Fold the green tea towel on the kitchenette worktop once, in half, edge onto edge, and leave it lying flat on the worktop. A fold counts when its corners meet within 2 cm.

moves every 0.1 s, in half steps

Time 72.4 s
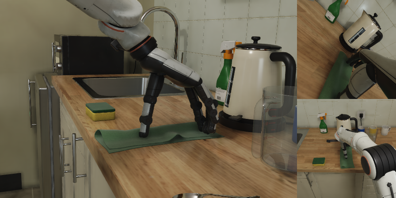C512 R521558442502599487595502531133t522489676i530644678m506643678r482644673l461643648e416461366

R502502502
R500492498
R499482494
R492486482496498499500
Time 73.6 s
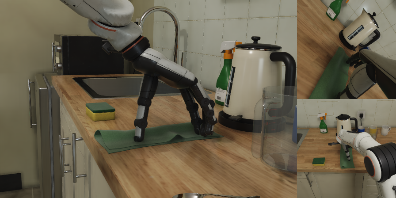C512 R517558435505598482594502533133t521489676i530643678m506643678r482644673l461643648e413457363

R509506504t500494499i500506499m500506500r500506500l500504498
R509506504t500494498i500505499
R507506504
hold
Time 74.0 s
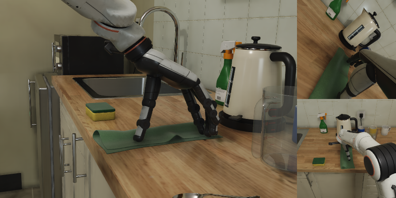C512 R519559435505598482594502533136t521483674i530649677m506649678r482650673l460647646e414458364

R504504503500500500500t501499500
Rt501500500
hold
R503502505t501501501
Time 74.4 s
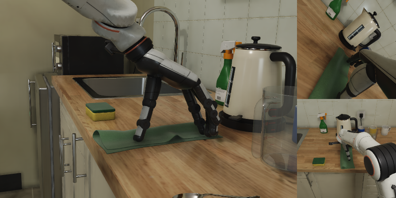C512 R519559435504598482594502533136t521482674i530649677m506649678r482650673l460647646e414458364

R507502506
R513502507t500502501
R514504509
R514502509
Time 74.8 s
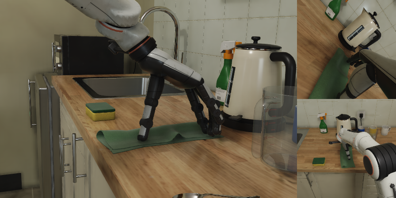C512 R521558436504598482594502533136t522484675i530649677m506649678r482650673l460647646e415459364

R509486506504500503500t500501500
R504472503505500503500
R502476502
R501494504502500500500t500499500
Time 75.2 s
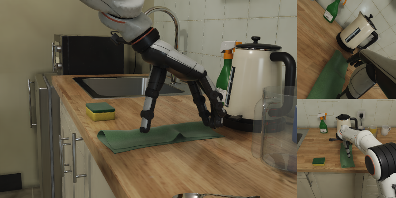C512 R522554436503599485594502533136t522485675i530649677m506649678r482650673l460647646e415458363

hold
hold
hold
hold
R486492499500484502500t500505501i500492501m500494500r500495500l500496502
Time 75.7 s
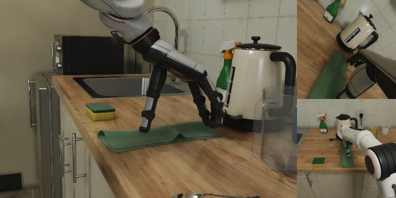C512 R522554437503599485594502533136t522484675i530649677m506649678r482650673l460647646e415458363

R472482496501468506500t500511501i500486501m500489500r500489500l500492504
R464478495500460508500t500511501i500486501m500488500r500489500
R464482495500458508500t499513500i500489500m500488500r500489500l500496502
R464484497502456509500t499513500i500489500m500488500r500489500l500497502
